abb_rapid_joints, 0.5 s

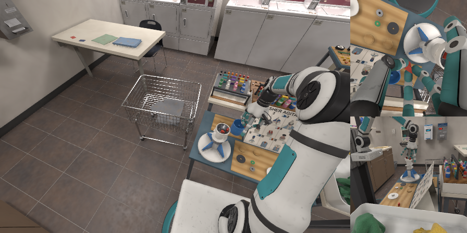R joints 9 30 98 4 65 -62, 556 -57 1000, -21 10 -97, 63 78 -5, 12, tips 0 -14 146, 94 -31 142, 8 11 147, -9 11 146, -94 -31 143. Torso joints 705. Base. Camera 15 207 1645, 59 17 -79, 28 -96 0
MoveAbsJ [8.7,29.5,97.8,4.4,65.5,-61.8], vmax, fine, tool0;
g_MoveTo 11.9;
Set_thumb [0.0,-14.0,146.1];
Set_index [94.1,-30.8,142.5];
Set_middle [8.1,10.7,146.5];
Set_ring [-9.0,11.4,146.4];
Set_little [-94.0,-30.6,142.6];
Set_torso [705.0];
Set_base [0.0,0.0,0.0];

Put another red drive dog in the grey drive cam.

MoveAbsJ [-2.1,29.2,97.1,6.3,69.5,-71.3], vmax, fine, tool0;
g_MoveTo 0.0;
Set_thumb [0.0,-9.1,143.6];
Set_index [93.5,-30.8,143.0];
Set_middle [5.1,7.6,144.3];
Set_ring [-4.0,8.4,143.4];
Set_little [-93.7,-30.5,142.7];
